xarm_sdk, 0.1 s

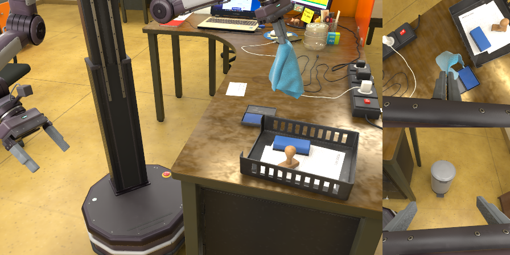R 449 -293 912, 56 41 -72, 74 -64 21, 110. L 383 461 1048, 32 25 -92, 16 -97 -20, 2. Camera 1209 -262 1403, -76 36 -54, 45 89 -4
right.set_servo_cartesian([448.6, -292.9, 911.6, 163.7, -41.5, 60.1])
right.set_gripper_position(850)
left.set_servo_cartesian([383.5, 461.2, 1047.7, -167.4, -20.4, 5.2])
left.set_gripper_position(17)

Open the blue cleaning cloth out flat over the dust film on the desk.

right.set_servo_cartesian([448.6, -293.0, 911.5, 163.7, -41.5, 60.1])
left.set_servo_cartesian([387.0, 409.9, 1052.5, -170.1, -20.4, 3.8])
left.set_gripper_position(3)
